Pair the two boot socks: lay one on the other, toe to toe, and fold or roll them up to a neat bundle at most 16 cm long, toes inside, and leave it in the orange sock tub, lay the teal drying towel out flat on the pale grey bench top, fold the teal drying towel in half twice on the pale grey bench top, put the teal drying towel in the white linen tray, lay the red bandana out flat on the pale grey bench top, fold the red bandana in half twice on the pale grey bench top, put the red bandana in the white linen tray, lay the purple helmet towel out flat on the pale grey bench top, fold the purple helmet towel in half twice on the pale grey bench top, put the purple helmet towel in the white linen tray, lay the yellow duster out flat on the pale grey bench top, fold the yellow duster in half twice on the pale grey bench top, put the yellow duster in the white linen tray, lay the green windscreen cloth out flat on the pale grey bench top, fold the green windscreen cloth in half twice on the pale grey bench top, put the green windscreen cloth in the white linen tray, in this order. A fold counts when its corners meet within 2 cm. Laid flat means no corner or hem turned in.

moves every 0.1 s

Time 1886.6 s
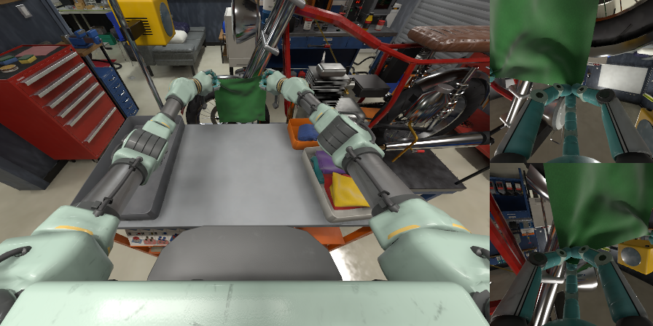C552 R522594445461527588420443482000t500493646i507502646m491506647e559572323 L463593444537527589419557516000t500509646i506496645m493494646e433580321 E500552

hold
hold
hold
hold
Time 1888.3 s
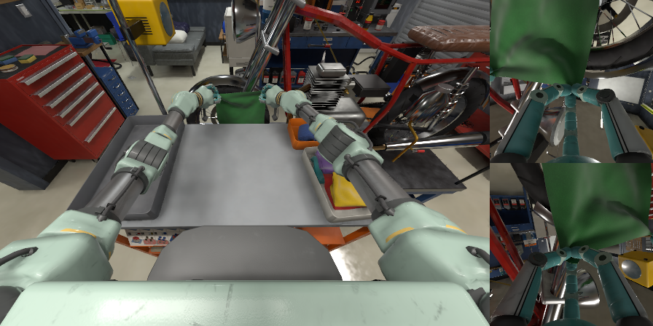C552 R522609440461535585420441488000t500493646i507502645m491506647e562578321 L463608440537535586419558511000t500509646i506496645m493494646e430589317 E500552

R500525459491500500500 L501525462491500500500
R501519456492500500500 L502520459492500500500
R501516453493500500500 L502516457493500500500
R501513453493500500500 L501513455493500500500
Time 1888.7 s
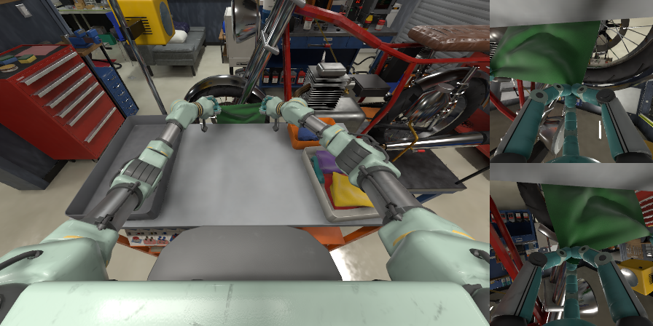C552 R522618429462544581420441494000t500493646i507502645m491506647e575586315 L463617428537543582419559505000t500509646i506496646m493494646e423600310 E500552

R501510454493500500500 L501511454493500500500
R501509455493500500500 L501511454493499500500
R501508456493500500500 L501510456493499500500
R500508455492501500500 L502508457492499500500
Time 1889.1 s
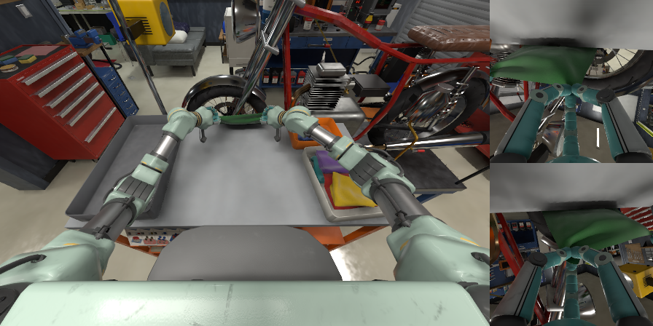C552 R523622413462551577420440500000t500493646i507502645m491506647e585592309 L463622412536550579419559499000t500509646i506496646m493494646e417609301 E500552

R499507454492501499500 L501506457492499501500e491516482
R499507453492501499500 L501506456492499501500
R499507454492501499500 L501507455492499501500
R499506455492501499500 L501507454492499501500
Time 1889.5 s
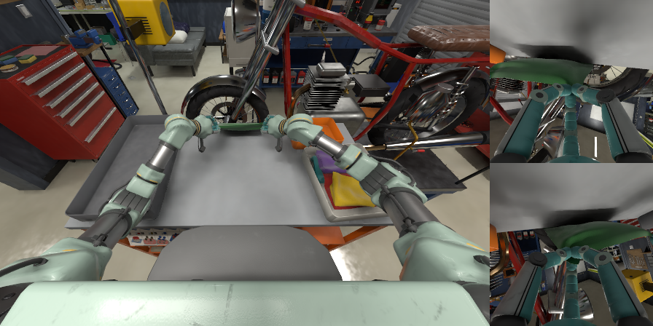C552 R523625398463558573419441506000t500493646i507502646m491506647e592595304 L463625399534558574419558493000t500509646i506496646m493494646e413614295 E500552

R500506456491501499500 L502507454491499501500
R500506457491501499500 L502507455491499501500
R500507456490501499500 L501507455491499501500
R499506456491501499500 L501508454490500500500
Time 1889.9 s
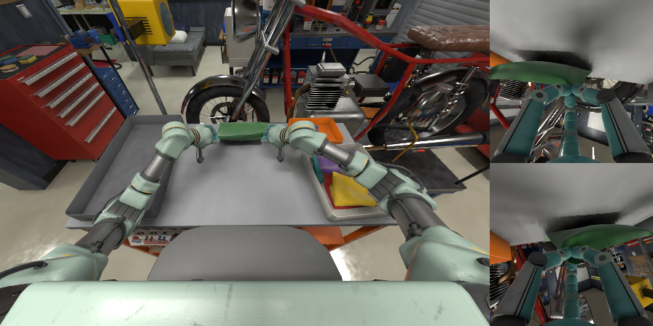C552 R523628384465565568419443513000t500493646i507502646m492506647e597597300 L464628384533565569418556486000t500509646i506496646m493494646e409618289 E500552

R500506455490500498500 L501507455490500500500
R501507455490500499500 L502507456490500500500
R502507455490500498500 L502507457490499501500e494505488
R502507456490501499500 L502508456490499501500e494505488
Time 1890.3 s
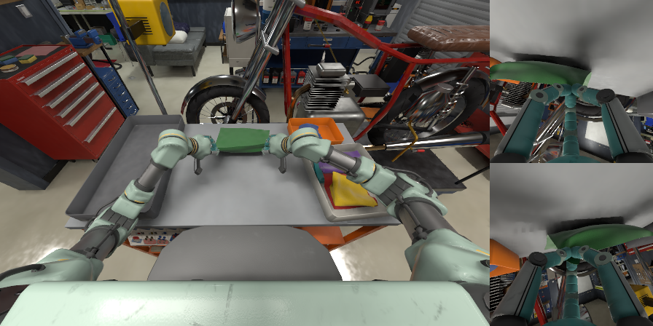C552 R523631370466572560418446519000t500493646i507502646m492506647e601597297 L464631370532572562418554480000t500509646i506496646m493494646e405619284 E500552

R501506456491501499500 L501507456490499501500e493505488
R501506457491501499500 L501507455490500501500
R500507456491500499500 L500508455491500501500
R500508456491500498500 L500508455491500501500
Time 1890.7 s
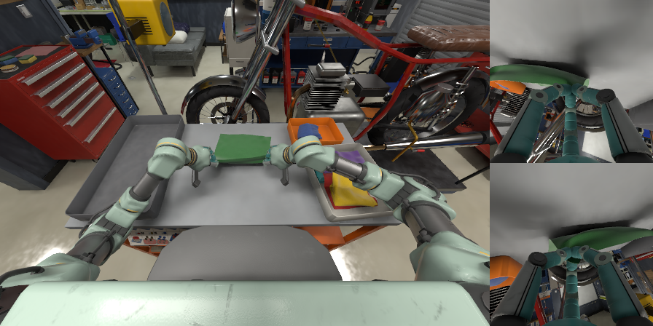C552 R523633356468578553418449525000t500493646i507502646m492506647e604597294 L464633355531579554418550473000t500509646i506496646m493494646e402621280 E500552

R500509455491501498500 L500509455492499501500
R500508455492501498500 L501508456492499501500
R501508455492501499500 L501508456492499501500e492502487
R501508455492500499500 L500507456492500501500e492501488
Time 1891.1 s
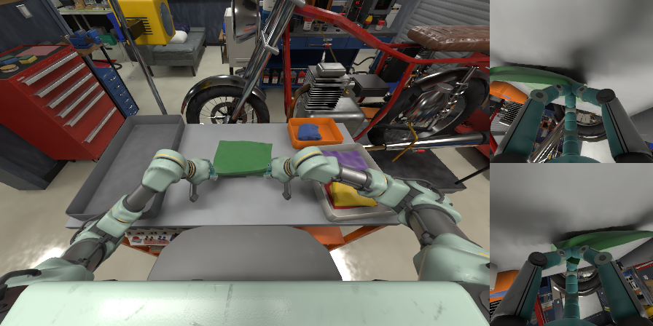C552 R523636341470583546417453531000t500493646i507502646m492506647e606598292 L464637341529583547418547468000t500509646i506496646m493494646e398621275 E500552

R501509455492500499500 L500508455492500501500e492501487
R500510454492500498500 L500508456492500502500e492500489
R500510455492501498500 L501509456492499502500
R499509456492501498500 L501509457491499502500
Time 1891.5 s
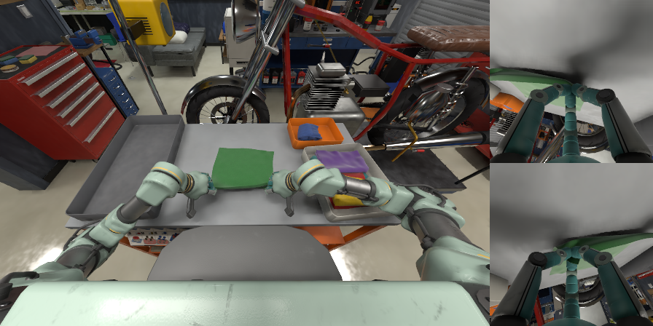C552 R523640327471588538417457535000t500493646i507502646m492506647e608599289 L464640327528588540417543464000t500509646i506496646m493494646e395622271 E500552

R500510457490501498500 L501510457490499501500
R500510458489500498500 L501510458489500501500
R501509465490500498500 L501508464490500501500
R500507473492500499500 L501506473492500501500e498500498
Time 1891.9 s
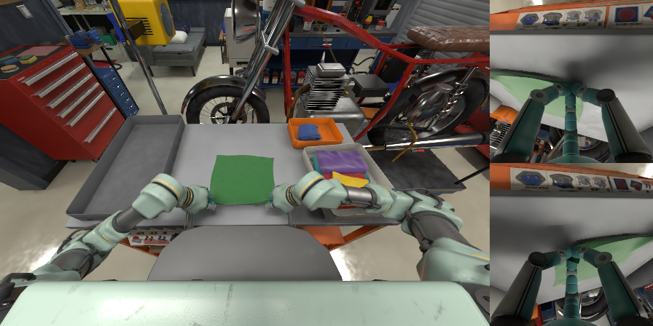C552 R524644313473592529416463540000t500493646i507502646m492506647e607601288 L465644313526592530417537459000t500509646i506496646m493494646e392621268 E500552

R500504483 L501503484
hold
hold
hold
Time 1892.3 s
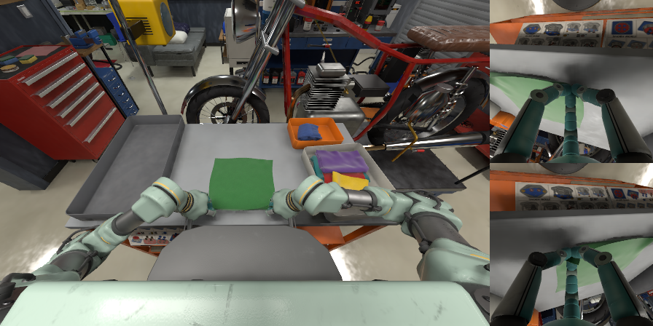C552 R524645309473593525416465541000t500493646i507503646m492506647e607601288 L465645309526593526417535457000t500509646i506496646m493494646e392621268 E500552

hold
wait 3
R501500497502496502500 L499500497501504498500
R502502494505492505500 L498502494503508495500
R503503492507489507500 L497503492505511493500
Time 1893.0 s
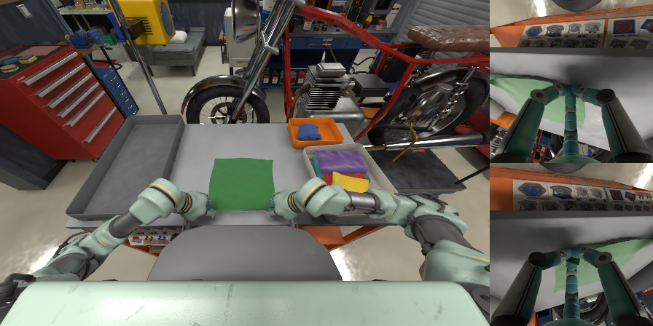C552 R524646308469592526415461536000t500493646i507503646m492506647e609602285 L465645308530592526416538462000t500509646i506496646m493494646e392621265 E500552

R503503491508488508500 L497503491506512492500
R503503491508488508500 L497503492507512492500
R503504491508488508500 L496504493506512492500
L497503495505508494500
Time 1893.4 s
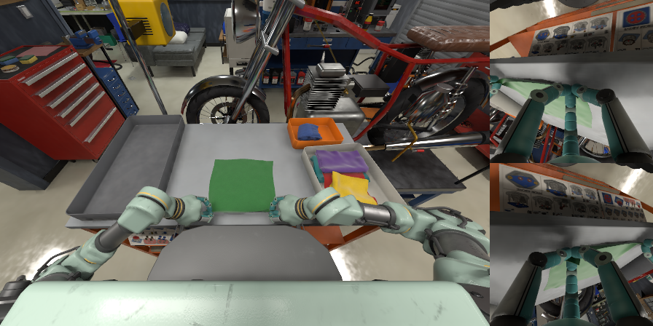C552 R524647306459587528415453523000t500493646i507503646m492506647e616602276 L464646307540588527415547474000t500509646i506496646m493494646e387622254 E500552

R502501496503495503500
hold
hold
hold
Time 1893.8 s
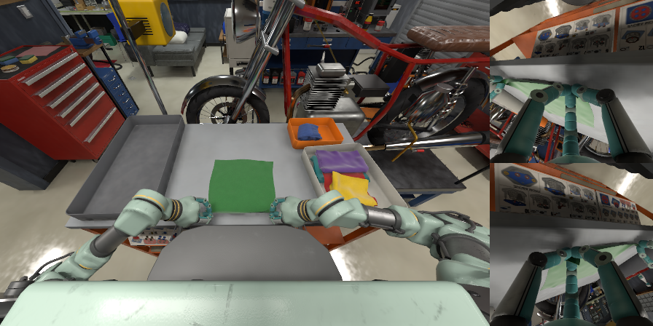C552 R525647306456585529415450518000t500493646i507503646m492505647e618602273 L464647306544586528416550479000t500509646i506496646m493494646e386622250 E500552

hold
Rt500490501i507506501m494503500 Lt500508500i509495501m492497501
Rt500481501i515511501m486507500 Lt500517500i517491501m484493501
Rt500480500i517512500m484508499 Lt500518500m483492501
Rt500491500i509505500m491505500 Lt500509500i508495500m491495500
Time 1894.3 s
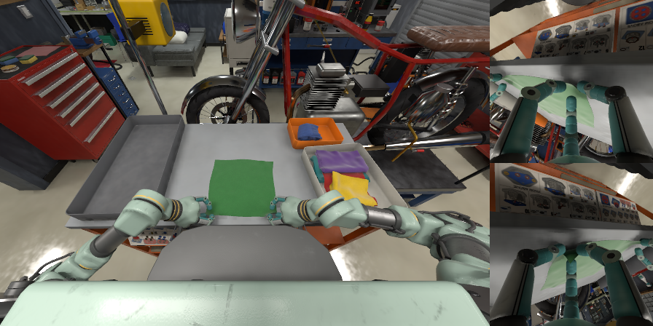C552 R525647306456585529415450518027t500477647i518511646m482510646e618602273 L464647306544586528416550479027t500522646i518490646m482490647e386622250 E500552

Rt500499500i502501500m498501500 Lt500501500i502499500m498499500
Rt500502501 Li499500500
Lt500498500m502501500
Rt500501500i499499500
hold
